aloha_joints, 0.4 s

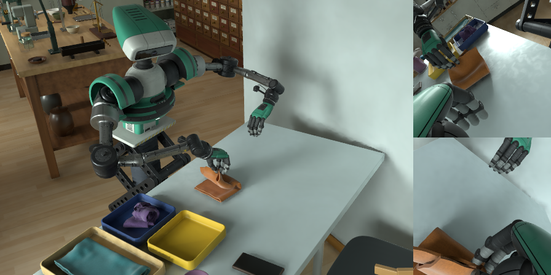R joints 59 48 -64 110 87 -55 -33, 437 -37 90, 2 11 -99, 14 98 12, 0, tips 17 43 123, 23 57 126, 4 55 125, -13 50 122, -27 52 109. L joints 45 73 -43 96 120 -81 -85, 421 293 117, -1 -14 -99, 13 98 -14, 44, tips 15 -18 124, 21 -76 125, 4 -76 125, -13 -77 122, -28 -79 109. Torso joints 230. Base. Camera 1377 -1274 1075, -55 69 -47, 80 60 -6
[0.794, 1.267, -0.749, 1.682, 2.103, -1.409, -1.477, 0.45, 0.015, -0.018, 0.124, 0.021, -0.076, 0.125, 0.004, -0.076, 0.125, -0.013, -0.077, 0.122, -0.028, -0.079, 0.109, 1.028, 0.833, -1.122, 1.919, 1.512, -0.965, -0.573, 0.00, 0.017, 0.043, 0.123, 0.023, 0.057, 0.126, 0.004, 0.055, 0.125, -0.013, 0.050, 0.122, -0.027, 0.052, 0.109, 0.230, 0.000, 0.000, 0.000]

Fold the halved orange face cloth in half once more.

[0.794, 1.267, -0.749, 1.683, 2.103, -1.409, -1.477, 0.45, 0.015, -0.018, 0.124, 0.021, -0.076, 0.125, 0.004, -0.076, 0.125, -0.013, -0.077, 0.122, -0.028, -0.078, 0.109, 1.095, 0.738, -1.148, 1.894, 1.441, -1.035, -0.462, 0.00, 0.019, 0.066, 0.112, 0.020, 0.039, 0.119, 0.005, 0.048, 0.121, -0.013, 0.049, 0.122, -0.027, 0.051, 0.109, 0.230, 0.000, 0.000, 0.000]
